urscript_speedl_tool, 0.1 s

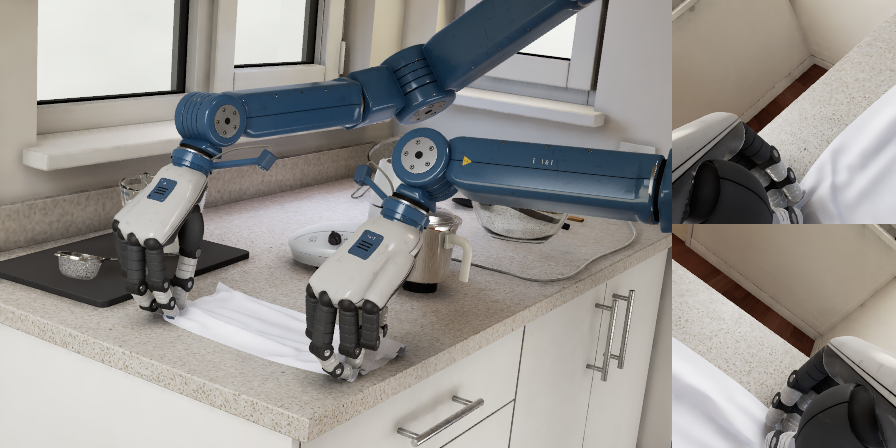R -201 509 1491, 9 99 12, -58 15 -80, 3, tips 22 54 176, 34 79 178, 9 79 177, -14 57 94, -31 56 85. L 54 509 1313, 7 99 15, 71 -15 69, 4, tips 21 -54 177, 33 -80 178, 9 -80 178, -14 -57 94, -30 -55 85. Camera 532, 2 24 97, 100 -8 0

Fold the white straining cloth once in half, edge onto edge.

speedl(in_tool([-0.001, -0.013, 0.002, 0.00, 0.00, 0.00]), a=5) # right
rq_move(247) # right
set_thumb([0.000, 0.000, 0.000]) # right
set_index([0.000, 0.000, 0.000]) # right
set_middle([0.000, 0.000, 0.000]) # right
set_ring([0.000, 0.000, 0.000]) # right
set_little([0.000, 0.000, 0.000]) # right
speedl(in_tool([-0.001, 0.010, 0.002, 0.00, 0.00, 0.00]), a=5) # left
rq_move(246) # left
set_thumb([0.000, 0.000, 0.000]) # left
set_index([0.000, 0.000, 0.000]) # left
set_middle([0.000, 0.000, 0.000]) # left
set_ring([0.000, 0.000, 0.000]) # left
set_little([0.000, 0.000, 0.000]) # left
